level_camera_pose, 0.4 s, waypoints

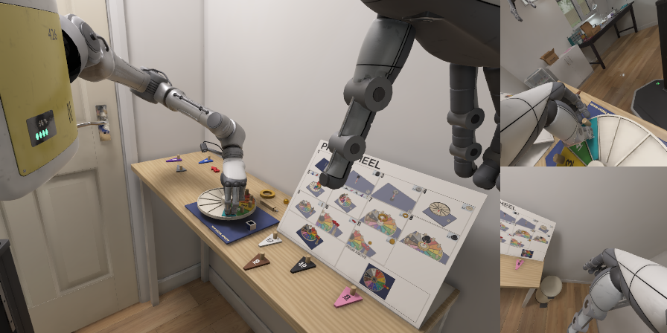R 123 80 214, 0 100 0, 99 0 16, 104, tips 9 -10 133, 25 112 135, 7 113 135, -11 113 131. L -38 457 792, -1 99 -13, -23 12 97, 16, tips 16 -36 134, 25 -68 135, 7 -67 135, -12 -46 60. Base. Camera 519, 2 38 93, 100 -5 0
R531520303500600500599500516104t500500500i500500500m500500500r500500500 L490614448499599487477512597016t500500500i500500500m500500500r500500500 B500500500

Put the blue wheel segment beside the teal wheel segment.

L490609450500599487476512596015t500501500i500501500r500502506
